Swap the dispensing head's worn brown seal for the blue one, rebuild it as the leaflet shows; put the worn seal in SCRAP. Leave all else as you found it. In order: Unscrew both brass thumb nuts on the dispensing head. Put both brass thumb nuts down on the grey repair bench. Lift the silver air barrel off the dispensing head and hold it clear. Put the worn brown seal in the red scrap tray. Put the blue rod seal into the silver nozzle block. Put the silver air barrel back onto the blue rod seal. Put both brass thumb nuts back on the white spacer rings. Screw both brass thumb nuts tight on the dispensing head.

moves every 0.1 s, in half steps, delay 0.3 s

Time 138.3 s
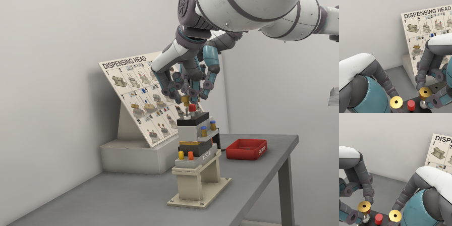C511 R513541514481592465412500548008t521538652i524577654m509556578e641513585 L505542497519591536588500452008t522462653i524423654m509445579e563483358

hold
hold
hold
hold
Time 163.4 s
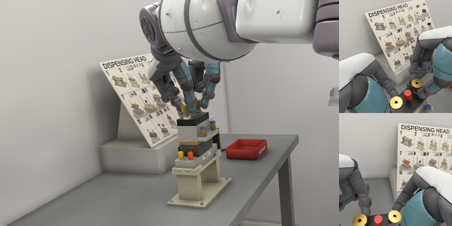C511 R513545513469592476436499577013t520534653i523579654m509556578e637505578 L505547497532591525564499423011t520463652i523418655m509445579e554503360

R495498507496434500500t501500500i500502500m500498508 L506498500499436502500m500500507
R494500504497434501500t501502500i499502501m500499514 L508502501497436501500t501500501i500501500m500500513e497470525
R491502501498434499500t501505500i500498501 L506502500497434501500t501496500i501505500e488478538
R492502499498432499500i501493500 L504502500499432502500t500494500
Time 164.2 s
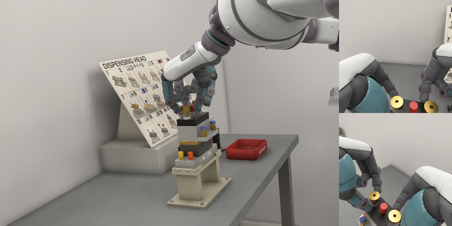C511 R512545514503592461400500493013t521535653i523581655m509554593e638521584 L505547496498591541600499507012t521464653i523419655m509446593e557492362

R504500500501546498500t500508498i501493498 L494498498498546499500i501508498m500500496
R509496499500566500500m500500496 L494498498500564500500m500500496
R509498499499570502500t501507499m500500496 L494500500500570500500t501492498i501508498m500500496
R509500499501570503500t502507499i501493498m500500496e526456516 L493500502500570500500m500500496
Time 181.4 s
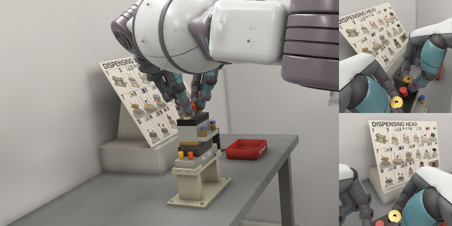C511 R513546513460591489473499596009t520537653i523578654m509555579e629503568 L504547497540591511527500404008t521461653i523421655m509445579e547510371

Rt502507499i501495499m500501500 Lt502494499i501506499
Rt500502500i500498500m500501500 Lt500498500i500502500
R499500502500494500500t500499500i500501500m500499500 L503500499499494502500t500501500i500499500
R499500504500470500500m500499500 L503500497499470502500
R498500506500444500500t500499500i500501500e544516559 L504500495500444500500t500501500i500499500
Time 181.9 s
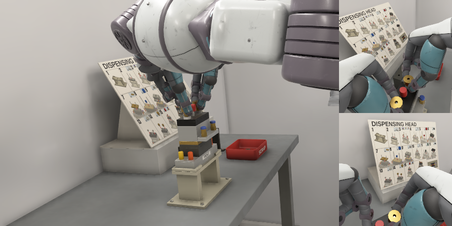C511 R513546513461591490474499596009t521537653i524578654m509555579e628502567 L504547497540591511527500404008t521461653i523421655m509444579e547510371

R499500508498430499500t500499500i500501500 L505498493500430500500i500499500
R497500507498430499500t500497500i500503500 L507498494500430500500t500503500i499497500
R495500507497432501500t500496500i499504500e543524555 L504500495501432503500t501506500i499495500m500501504e526484459
R494502504497434501500t500496500m500500504e538516542 L504502495499434502500i499495499m500500507
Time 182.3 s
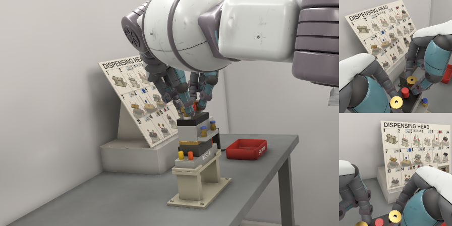C511 R513546513464592483455499589011t521535653i523579654m509555579e633504573 L504548497537591518546499411010t520463653i523419655m509444579e550509365

R494498504497434501500i499503500m500500507 L506500496499434502500i500497500m500500507
R494500504497434501500m500499510 L507498498499434502500i500501500m499500508e506476500
R493500506496432500500 L506500500499434502500i500501500m499500506
R492500503496432499500t500505500i500498500m500500507 L504500500499432502500t500496500i500502500m500501506e489484528
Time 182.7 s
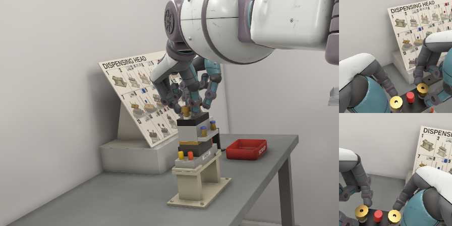C511 R513546513477592468418499557017t521531653i523583655m509555580e641508584 L505548496524591533582499443018t521468653i522414655m509445583e556505356

R491502501498432499500t501507500i501494500 L504500500499432502500t500495500i500505500e482488542
R493500497498432499500i501491501 L504502500499430502500t500495500i501508500m500500502
R493500497496438499500t500505500i500496500 L506500502499436502500t500496500i500505500
R496500499497462501500t500502499i500500499 L505498504497462501500t501500500i500501500
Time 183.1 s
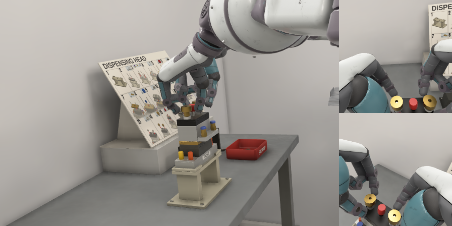C511 R512546514495592461401500512017t521531653i523584655m509554590e641518586 L506547496506591540599499488018t521468653i523414655m508446591e556501358

R500500500497494501500t500506498i500498498m500500498 L501500503497494501500t501497499i501503499m500500499
R504498501500530500500t500510497i501494498m500499496e527476525 L496500499497530501500t501494498i501507498m500501496
R506498500500558500500t500508498i501495499 L494498498498556499500t500492498i501509498
R506498500500570500500i501495499m500500496 L493498497500568500500m500500496
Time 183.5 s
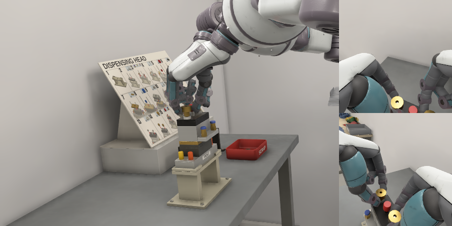C511 R512546514511592462404500471010t522536654i523579655m509554593e634527580 L506547496489591540596499529010t521463653i523420655m508446593e553496368

R506500500499570502500t502508498i501494498m500500496e529458520 L494498500502572501500m500500496
R507500498501570503500m500500496e512474507 L494500500503572499500m500500496e508538462
R507500498502570501500t502509498i501493498m500500496 L493500502503570499500i501509498m500500496
R505498498502568501500m500500496 L493498502503568499500
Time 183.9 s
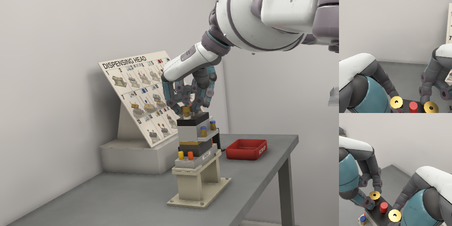C511 R512546514498592460400500505009t520537653i524578654m509554588e640519586 L505548497502592539600500496007t522461653i523421655m509446589e555501360

R505498498502568501500e479456471 L493498502503568499500m500500496
R504498495502568501500m500500497 L494498504503568499500
R504498495503568499500e462460449 L494500504503566499500m500500496
R504498495503568499500m500501498 L496500505503568499500e471520549
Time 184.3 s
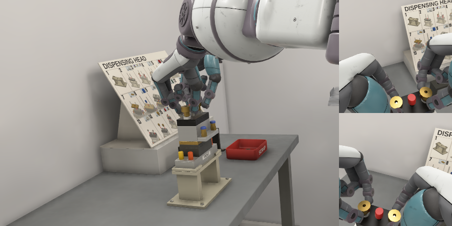C511 R513546514478591466415499552008t521537653i524578654m509554583e641513585 L505548497521592533585499448007t521461653i523421655m509446584e555506356

R502498494503572499500e445462424 L498500506503572499500t501493498m500499498
R502498494503558499500t501505499i500497499e457462432 L498500506501558498500t501497499i501504499m500499500
Rt500501500i500501500m500499501 Lt500501500i500501500m500500501
R501498503501492496500t501499500 L503498499501490498500i500499500
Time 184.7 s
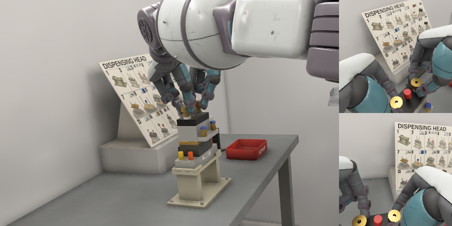C511 R513546513464591479449500586009t521537653i524578654m509554580e634506576 L504547497535592520551499414007t521461653i523421655m509446580e551510363

R498498506501458496500e528508538 L503498497500456500500t499501500m500501501
R497500507501436498500t501499500i500501500 L505500493500436500500i500499500
R498500506500430500500t501499500e550528566 L507498494500430500500t500501500i500499500
R497502507498430499500t500497500i499503500 L506500496500432500500t500505500i499495499m500500501
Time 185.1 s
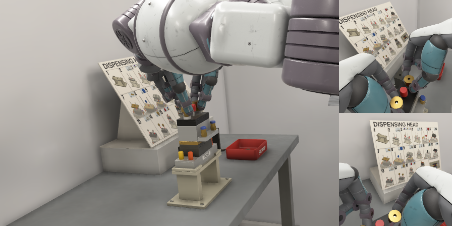C511 R513546513461591488469499595010t520536653i524579654m509554580e630501569 L504547497539591512531500405009t522463653i523420655m509446580e548511369

R496502505498432499500i500502500e540520547 L506500496499434502500i499495499m500500506e521488467
R494502504496434499500m500500501 L506502496499434502500t500505501m500500508
R495500502496432499500t500498500i500502500m500500506e523536530 L506500496501432503500i500499500m500500508
R494500504498430499500i499503501m500500508 L507498498499430502500m500499506
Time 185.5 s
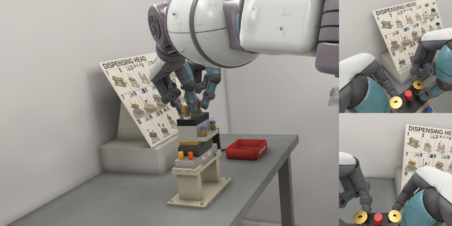C511 R513546513471592473429498571013t522534653i524580654m509554580e638506581 L505547497530591528571499429012t521464653i523417655m509446581e554507358

R492498503497430501500t500502500i499502501m499501510 L508500501499430502500t500497500i500500501m500499505e493478523
R493502502496430500500t500506500i500497500 L507500503499430502500t500493500i500503501e485486535
R491502501496430499500i500495500 L506502502499430502500i500507500e479478554
R491500496498430499500t500505500i500495500 L506498502499432502500t500495500i501507500
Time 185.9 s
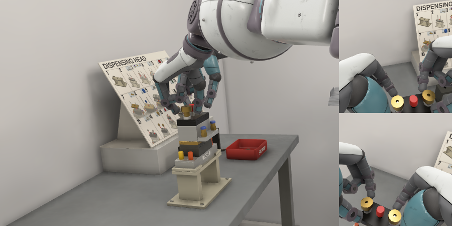C511 R513546513488592463404500529016t521532653i523583654m509553586e642512586 L505548496513591538596499471019t521469654i523414654m509446590e556504356

R494500498498450499500t500499500i500496500m500500501e458548463 L506498502499452502500t500499499i500503499
Rt500503499i500498499m501500500 Lt501496499i501504499m500500498
R503500499498516499500t501507498i501495498m500500497 L497500501497516501500t501493498i501507498m500501496
R506500500500550500500t501510498i501493498m500499496 L494500498498548499500t501491498i501508498e511534455
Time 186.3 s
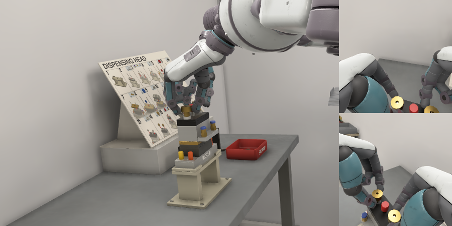C511 R512546514508592462402500480011t521536654i523580655m508554592e636523582 L506547496493591540598499520011t521463654i523419655m509446593e553499365

R508498501499566502500m500500496 L493498497500566500500m500500496
R507500498499570502500m500500496 L494500498502570501500t501491498i501508498m500500496
R507500498499570502500t501508498i501492498m500500496 L494500500503570499500m500500496
R507500498502570501500t501509498m500500496 L493500502503570499500m500500496e505534474
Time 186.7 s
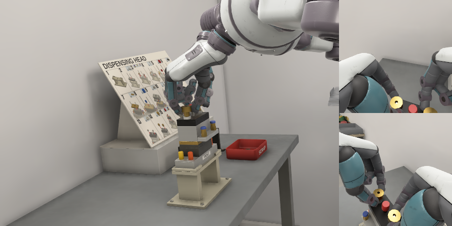C511 R512546514505592461401500487009t521537653i524578654m508554590e637525583 L505548496495592539599500513008t521462653i523421654m509446590e553500364

R505500498502570501500m500500496 L493500502503570499500
R503500497502568501500 L493500502503568499500t500493498m500500496
R503498497502568501500m500500496 L494498504503568499500
R504500495502568501500 L495500507503568499500m500500497
